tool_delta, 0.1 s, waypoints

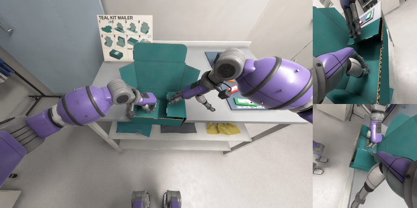R 157 408 273, 28 95 -11, -88 30 36, 96, tips 17 -31 114, 27 145 96, 2 154 101, -18 147 95. L -36 490 311, -2 100 5, -87 0 -50, 0, tips 15 -46 123, 22 -50 124, 5 -47 123, -10 -43 56. Base. Head 0 54. Camera 1327, 0 81 58, 100 0 0

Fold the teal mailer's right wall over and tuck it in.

R496493496492500499500t500500500i501500500m500504495r500501498 L500501507500500501500t506464477i497515491m499515490r500501501 B500500500 E501500
